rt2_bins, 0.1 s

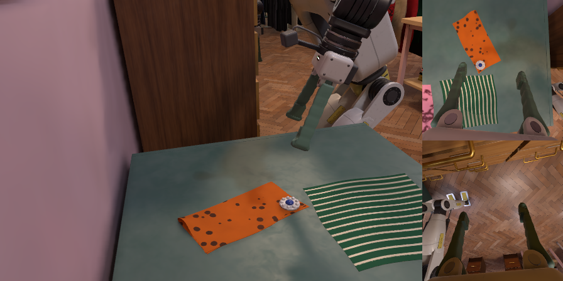R 181 -529 885, -2 0 -100, 0 -100 0, 124. L 399 690 1037, 38 -10 -92, -26 -97 -1, 123. Camera 629 1288 1337, -8 -89 -45, -99 13 -8

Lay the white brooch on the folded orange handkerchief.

0 128 128 128 128 128 128 0 128 128 128 128 128 128 0
